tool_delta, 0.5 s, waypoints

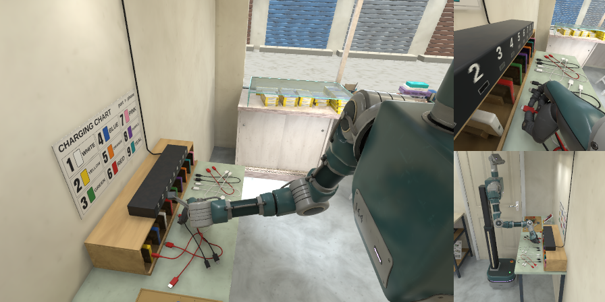R -144 710 647, -51 85 12, 23 0 97, 2, tips 18 34 106, 19 58 108, 7 45 65, -10 42 58, -21 41 52. Base. Camera 731, 2 54 84, 100 -3 0

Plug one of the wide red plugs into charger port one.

R490517520506501491498t501505498i501494497m500500499r500502498l500500499 B500500500
